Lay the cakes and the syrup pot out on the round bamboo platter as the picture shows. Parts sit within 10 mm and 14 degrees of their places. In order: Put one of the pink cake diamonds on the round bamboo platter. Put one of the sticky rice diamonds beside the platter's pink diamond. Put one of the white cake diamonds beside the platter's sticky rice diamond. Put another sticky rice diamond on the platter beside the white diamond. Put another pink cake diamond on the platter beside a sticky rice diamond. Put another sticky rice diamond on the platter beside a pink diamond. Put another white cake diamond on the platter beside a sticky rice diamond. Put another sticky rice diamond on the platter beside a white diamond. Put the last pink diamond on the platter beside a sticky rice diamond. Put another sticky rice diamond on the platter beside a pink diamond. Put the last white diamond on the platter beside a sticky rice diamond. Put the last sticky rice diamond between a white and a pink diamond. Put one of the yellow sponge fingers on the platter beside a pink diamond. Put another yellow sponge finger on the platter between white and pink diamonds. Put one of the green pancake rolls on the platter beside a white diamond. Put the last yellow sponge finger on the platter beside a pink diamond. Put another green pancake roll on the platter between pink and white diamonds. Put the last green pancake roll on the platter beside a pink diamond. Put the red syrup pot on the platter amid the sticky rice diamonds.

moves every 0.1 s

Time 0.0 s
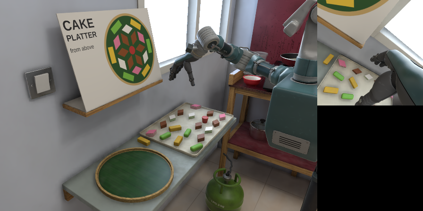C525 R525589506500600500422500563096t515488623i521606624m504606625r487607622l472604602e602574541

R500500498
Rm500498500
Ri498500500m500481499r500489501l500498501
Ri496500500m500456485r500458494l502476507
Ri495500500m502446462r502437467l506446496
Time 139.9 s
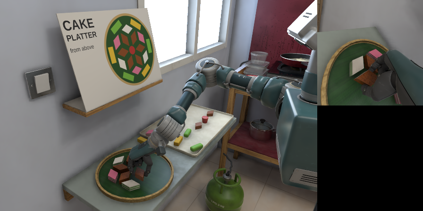C525 R484655429500600501400500508017t516524624i515568625m507545565r490542558l478541552e552575491

hold
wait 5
R500501499
R500502499
R500504500
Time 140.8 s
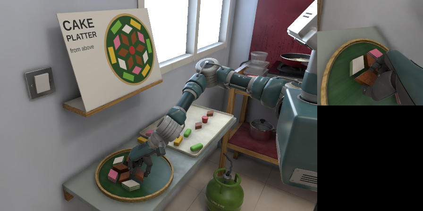C525 R483656429500600501400500508017t516524624i515568625m507545565r490542558l478541552e552575491

R500505500500499500500
R499508500499499500500
R499509500499499500500
R500509500
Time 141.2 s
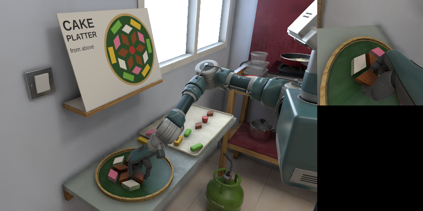C525 R483660430500600500400500506017t516524624i515568625m507545565r490542558l478541552e552577491

R501507500
R502504499
R501502499
hold
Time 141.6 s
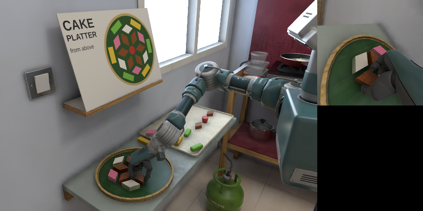C525 R483662430500600500400500506017t516524624i515568625m507545565r490542558l478541552e552579491

hold
hold
R501500498t501503500i500497500
Rt501500500i500499500
Rt500499500i500501500
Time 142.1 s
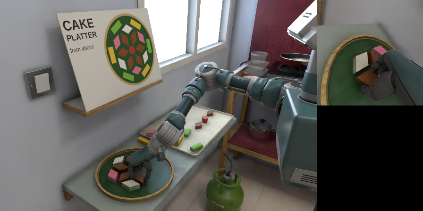C525 R483662430500600500400500506019t516523624i515569625m507545565r490542558l478541552e552579491

Rt499498500i500502500
Rt499498500i500502500
Ri500502500
Ri500502500m500499502r500499502l500499501
Rt500499500i500502500m500499505r500498503l500498503
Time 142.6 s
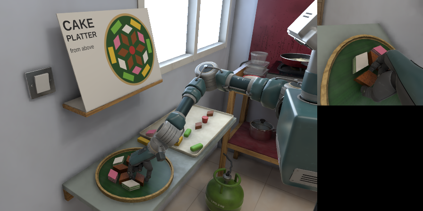C525 R483662430500600500400500506022t515521624i515572625m507544566r490542559l478540553e552579491

Rm500499507r500498504l501498503
Rm499500506r500498503l501499505
Rm499500504r500499503
hold
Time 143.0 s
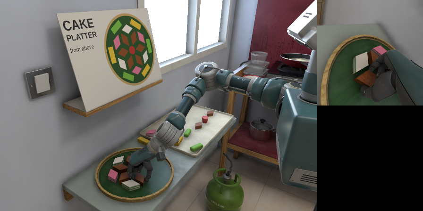C525 R483662430500600500400500506023t515520624i515574625m506544573r490539563l479539558e552579491

Rm500500502r500500502l500500502
Rr500500502
hold
R500498499r500501501
R500496500r500501501
R500490500
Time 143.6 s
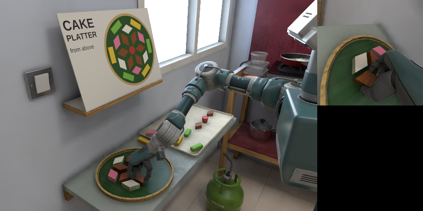C525 R483661430500600500400500506023t515520624i515574625m506544574r490540566l479539560e552579491

R501484499
R501481500
R502483504
R503485511500501500500
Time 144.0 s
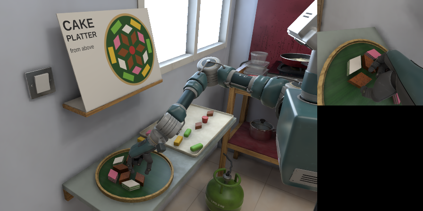C525 R483654431500600500400500506023t515520624i515574625m506544574r490540566l479539560e554574493

R505488518500504501500
R506491525499509501500
R507495529498512501500
R506497532498514502500e519500515
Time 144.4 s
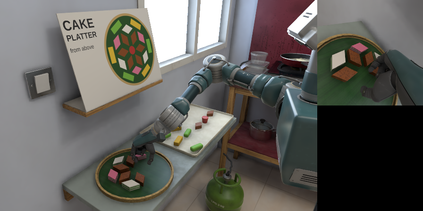C525 R486650443498600498402498520023t515520624i515574625m506544574r490540566l479539560e560573499

R506499533498516503500e518501513
R506499533498517503500
R506500531498517502500
R505499528498517502500
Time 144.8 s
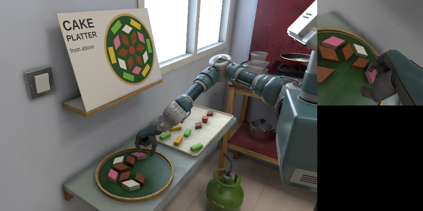C525 R487650458493600495410496544023t515520624i515574625m506544574r490540566l479539560e568574504

R506500526497517503500
R506499526497517503500
R506500526498517502500
R505500526498518502500
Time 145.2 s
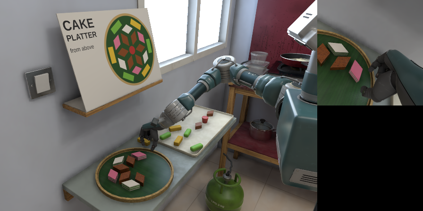C525 R489650469488599493425495566023t515520624i515574625m506544574r490540566l479539560e573576508

R504500525498518503500
R504500526498517503500
R504500526498517502500
R504500527498517502500e506500503
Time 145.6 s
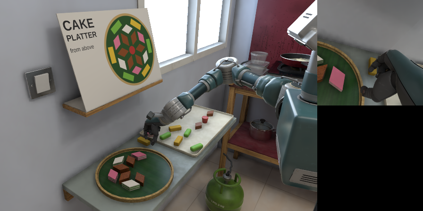C525 R490650481482598493445496583023t515520624i515574625m506544574r490540566l479539560e577578510

R504499527498517503500
R504499529498517503500
R504500531497517503500
R503499532497517502500
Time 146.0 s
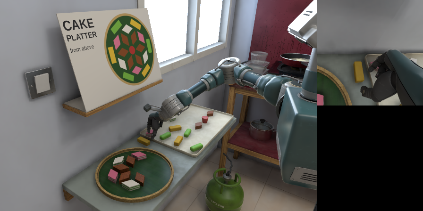C525 R491650493477597494465497593023t515520624i515574625m506544574r490540566l479539560e580578511

R501498533498516502500
R500498533499514502500
R501500533499511502500
R502503529499507501500
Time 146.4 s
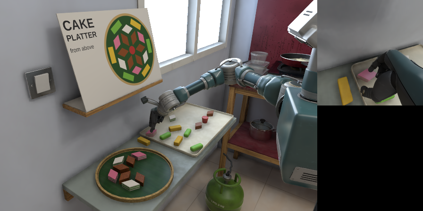C525 R490650510473596497486500599023t515520624i515574625m506544574r490540566l479539560e582579512

R502505523
R501505515
R500505507
R500504501
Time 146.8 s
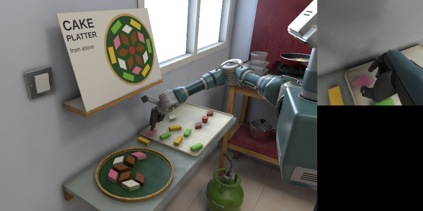C525 R490653516473596497487500599023t515520624i515574625m506544574r490540566l479539560e584580512

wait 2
R501499499
hold
Rt500496500i500503500
R500501498
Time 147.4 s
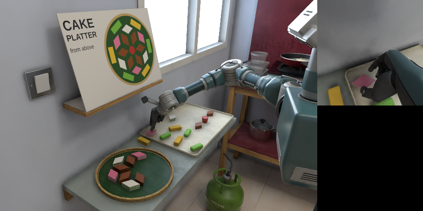C525 R490653516473596497487500599026t515518624i515575626m506544574r490540566l479539560e584581512

R499504499t500497500
R499507499500499501500
R499509499500498501500
R500510499
